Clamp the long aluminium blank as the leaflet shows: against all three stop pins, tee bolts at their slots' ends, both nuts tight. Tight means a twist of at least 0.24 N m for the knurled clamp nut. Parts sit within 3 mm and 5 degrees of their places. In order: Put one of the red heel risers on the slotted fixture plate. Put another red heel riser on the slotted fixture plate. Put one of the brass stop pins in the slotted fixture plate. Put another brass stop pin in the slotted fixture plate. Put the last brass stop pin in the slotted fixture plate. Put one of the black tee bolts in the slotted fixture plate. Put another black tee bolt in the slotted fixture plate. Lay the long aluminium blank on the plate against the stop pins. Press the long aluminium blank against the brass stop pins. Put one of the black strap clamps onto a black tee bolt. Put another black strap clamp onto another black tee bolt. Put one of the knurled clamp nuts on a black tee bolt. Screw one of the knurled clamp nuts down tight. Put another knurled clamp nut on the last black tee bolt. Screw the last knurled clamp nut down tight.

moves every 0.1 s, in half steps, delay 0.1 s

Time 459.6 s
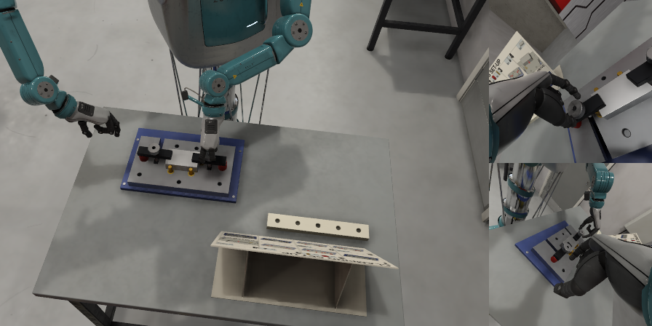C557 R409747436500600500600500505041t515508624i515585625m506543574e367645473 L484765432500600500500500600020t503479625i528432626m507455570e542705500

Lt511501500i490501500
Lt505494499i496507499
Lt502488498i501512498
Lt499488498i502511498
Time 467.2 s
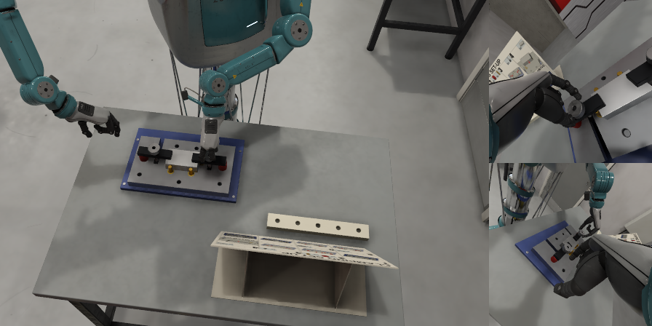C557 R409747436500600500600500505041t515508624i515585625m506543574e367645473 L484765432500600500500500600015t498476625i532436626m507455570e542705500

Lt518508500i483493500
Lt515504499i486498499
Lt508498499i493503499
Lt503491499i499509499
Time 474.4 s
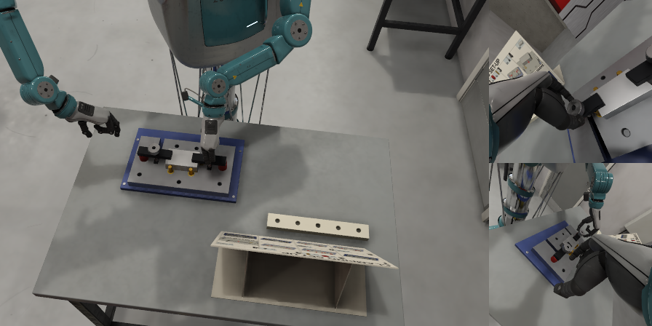C557 R409747436500600500600500505041t515508624i515585625m506543574e367645473 L484766432500600500500500600022t515482625i515433626m506457574e542706501

Lt500491499i501508498m500500498
Lt501485497i502513496m500500497
Lt501483496i502515495m500500497
Lt501482496i502517495m500500497
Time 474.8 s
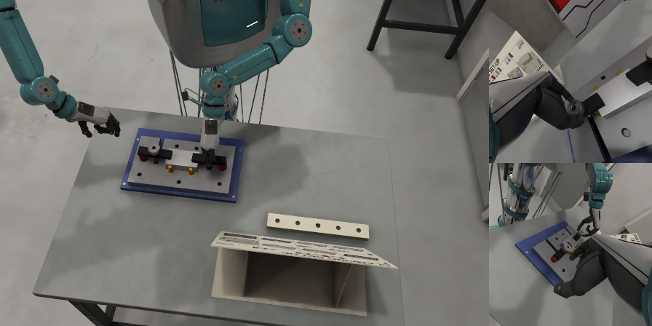C557 R409747436500600500600500505041t515508624i515585625m506543574e367645473 L484766432500600500500500600019t515480624i515434625m506456571e542706501

Lm500500497
Lm500500497
Lm500500497
Lt501489498i502510497m500500502
Lt500502500i500498500m500500504
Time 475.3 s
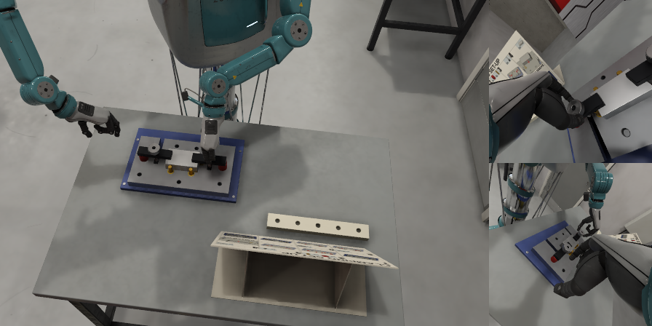C557 R409747436500600500600500505041t515508624i515585625m506543574e367645473 L484766432500600500500500600019t515480624i515434625m506456568e542706501

Lt500505500i500495500m500500504
Lm500499503
Lm500499503
hold
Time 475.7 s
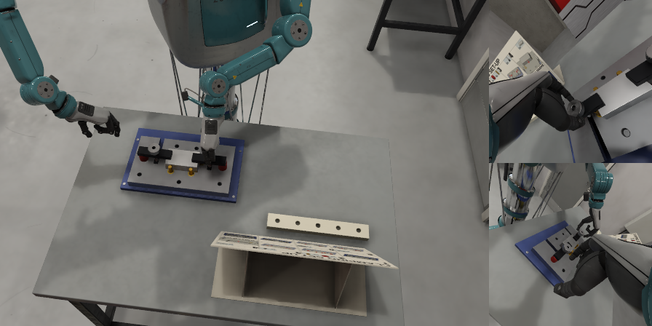C557 R409747436500600500600500505041t515508624i515585625m506543574e367645473 L484766432500600500500500600027t515484624i515429625m506456574e542706501

Lm500500502
Lt500495500i500505500
Lt501488499i501512498m500500502
Lt501482497i502517496
Lt497484497i502516496
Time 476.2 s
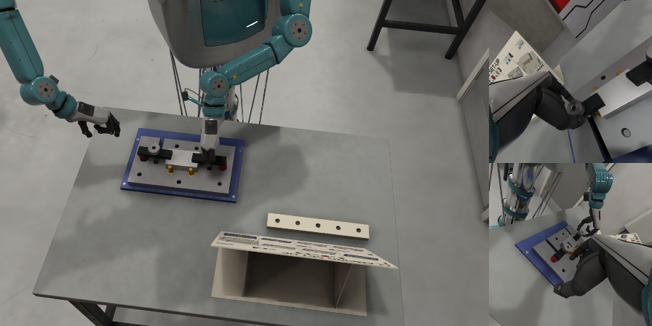C557 R409747436500600500600500505041t515508624i515585625m506543574e367645473 L484766432500600500500500600020t516480624i515434625m506456576e542706501

Lt497484497i503516496
Lt496484497
Lt497483497i505516495
Lt497482497
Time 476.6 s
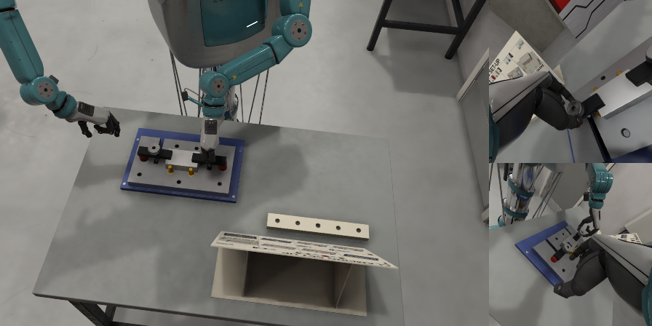C557 R409747436500600500600500505041t515508624i515585625m506543574e367645473 L483766432500600500500500600019t510479624i518435626m506456576e542706501

Lt497481497i504517495
Lt499481497i502517495
Lt500481498i501518495m500499501
Lt502481498
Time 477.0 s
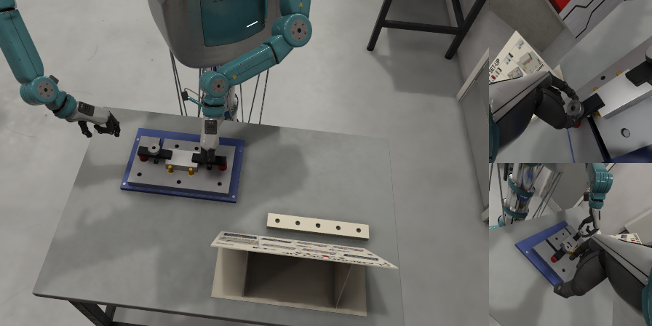C557 R409747436500600500600500505041t515508624i515585625m506543574e367645473 L483766432500600500500500600013t502475624i528439625m506456577e542706501

Lt497498500i503502500
Lt496501500i503499500
Lt496503500i503497500
Lt499504500i500496500
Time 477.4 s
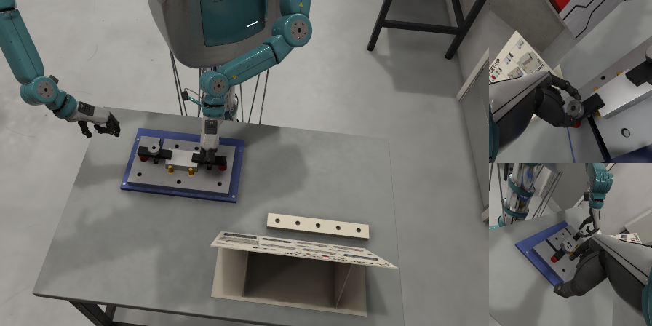C557 R409747436500600500600500505041t515508624i515585625m506543574e367645473 L484766432500600500500500600013t496475624i533439625m506455577e542706501

Lt507507500i494493500
Lt514508500i487493500
Lt517506500i485494500
Lt512501500i489500500
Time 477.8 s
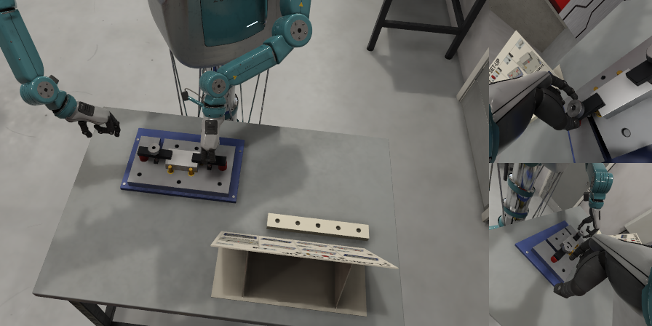C557 R409747436500600500600500505041t515508624i515585625m506543574e367645473 L484766432500600500500500600025t509483624i520431626m506455577e542706501

Lt506493499i495508498
Lt502485498i500515497
Lt501483497i502516496
Lt498485497i503515496
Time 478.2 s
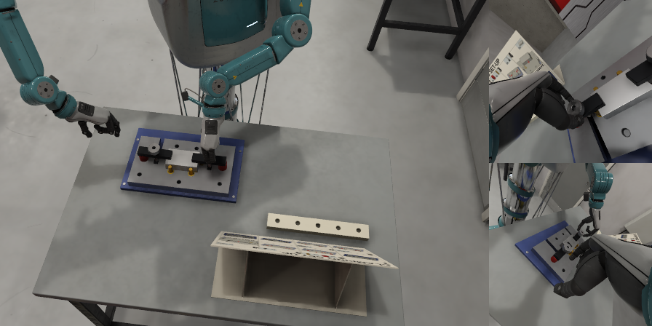C557 R409747436500600500600500505041t515508624i515585625m506543574e367645473 L484766432500600500500500600020t515479624i515435625m506455577e542706501

Lt497485497
Lt496484497i504515495
Lt496483497i504516495
Lt496482497i504516495
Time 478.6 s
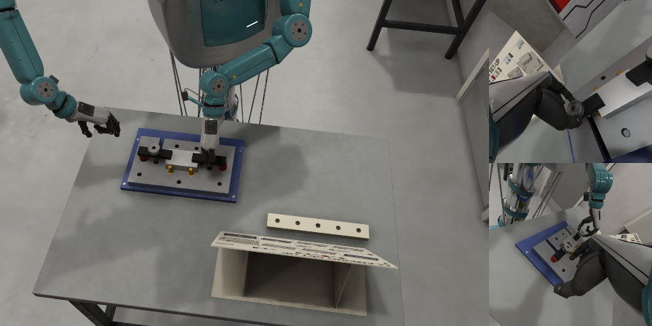C557 R409747436500600500600500505041t515508624i515585625m506543574e367645473 L484766432500600500500500600019t510479624i520435625m506455577e542706501

Lt498481497i503517495
Lt499481498i502517495
Lt501481498i500517495
Lt502481498i497517495
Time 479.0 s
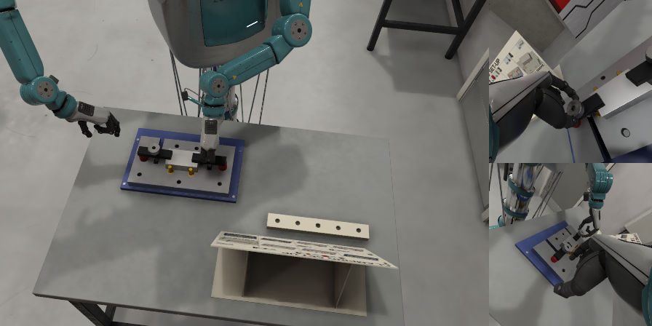C557 R409747436500600500600500505041t515508624i515585625m506543574e367645473 L484766432500600500500500600013t501475624i529439625m506455577e542706501

Lt496499500i503500500
Lt495502500i504497500
Lt498504500i503496500
Lt504506500i497494500
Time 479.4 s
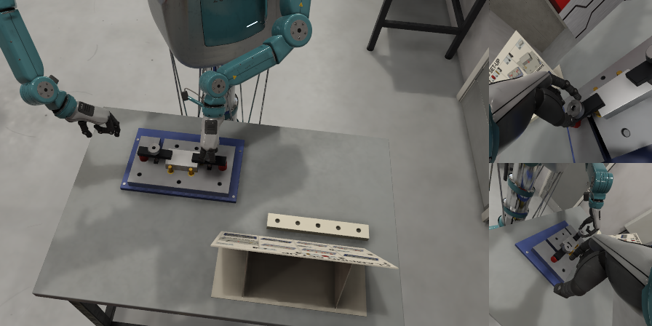C557 R409747436500600500600500505041t515508624i515585625m506543574e367645473 L484766432500600500500500600014t496476624i533438625m506455577e542706501

Lt511508500i489493500
Lt516507500i484493500
Lt514503500i487497500
Lt508496499i493504499
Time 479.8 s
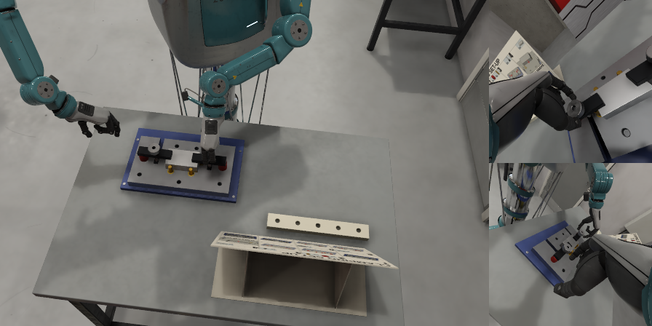C557 R409747436500600500600500505041t515508624i515585625m506543574e367645473 L484766432500600500500500600026t512483624i518430625m506455577e542706501

Lt504488498i499513498
Lt502483497i501517496
Lt498484497i502516496
Li503515496
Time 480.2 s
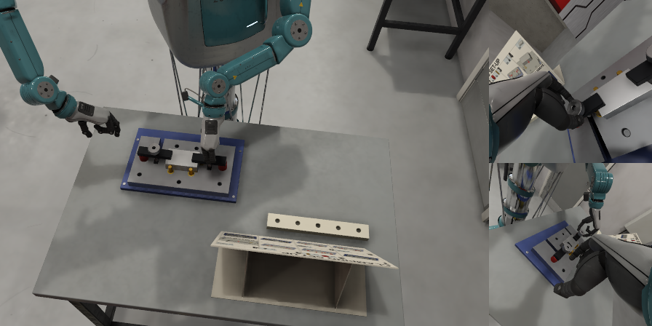C557 R409747436500600500600500505041t515508624i515585625m506543574e367645473 L484766432500600500500500600020t514480624i515435625m506455577e542706501

Lt497484497i504515496
Lt497483497i505516495
Lt496482497i504516495
Lt497481497i503517495
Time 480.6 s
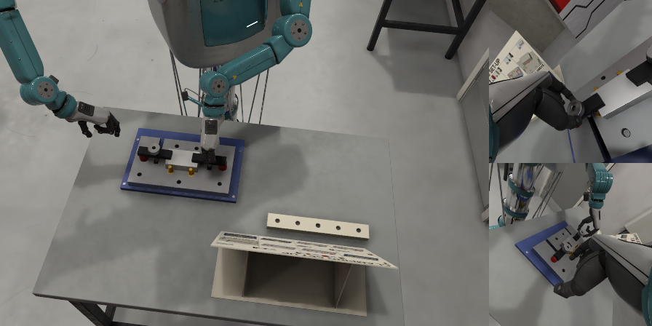C557 R409747436500600500600500505041t515508624i515585625m506543574e367645473 L484766432500600500500500600018t509479624i521436625m506455577e542706501

Lt498481498i502517495
Lt500480498i501517495
Lt501481498i498517495
Lt495497500i503502500
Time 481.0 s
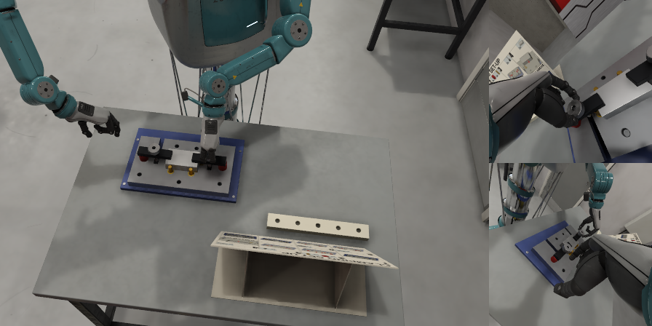C557 R409747436500600500600500505041t515508624i515585625m506543574e367645473 L484766432500600500499500600013t502475625i529440625m506455577e542706501

Lt494501500i504499500
Li504498500
Lt500504500i499496500
Lt508507500i492493500
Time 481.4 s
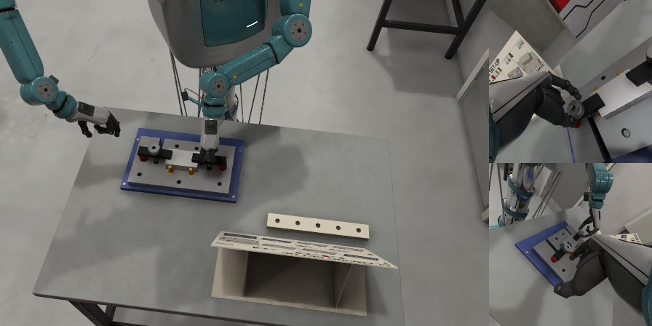C557 R409747436500600500600500505041t515508624i515585625m506543574e367645473 L484766432500600500500500600015t497476625i533437626m506455577e542706501

Lt515508500i486492500
Lt516506499i485495500
Lt510500499i490501499
Lt505491498i497510498
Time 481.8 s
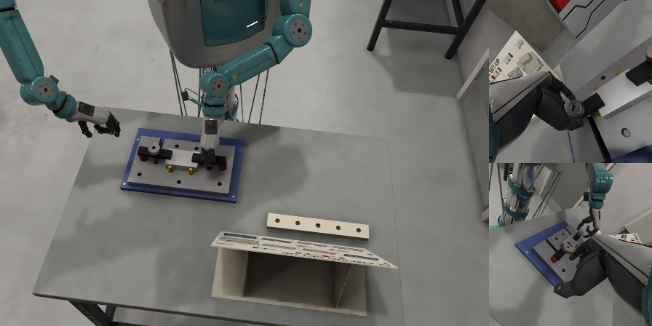C557 R409747436500600500600500505041t515508624i515585625m506543574e367645473 L484766432500600500500500600025t514483624i516431625m506455577e542706501

Lt502484498i501516497
Lt498484497i502516496
hold
Lt497485497i503515496
Lt497484497
Lt496483497i504515495
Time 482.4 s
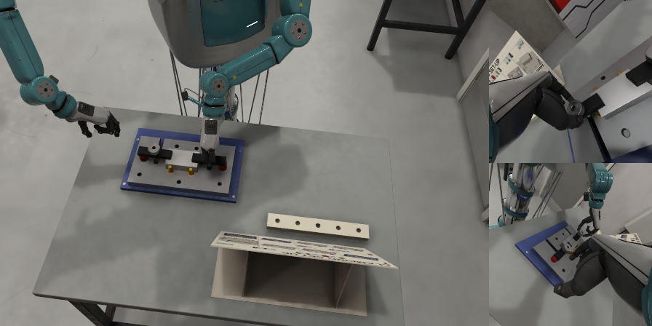C557 R409747436500600500600500505041t515508624i515585625m506543574e367645473 L484766432500600500500500600019t513479624i516435625m506455577e542706501

Li504516495
Lt495482497i504516495
Lt496481497i503517495
Lt496481497
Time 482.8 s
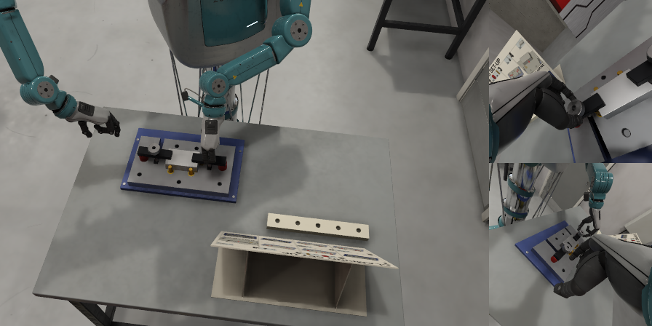C557 R409747436500600500600500505041t515508624i515585625m506543574e367645473 L484766432500600500499500600018t511479625i523436626m506455577e542706501

Lt492497500i503502500
Lt492500499i503499500
Lt492501499i503497500
Lt497502499i501497499
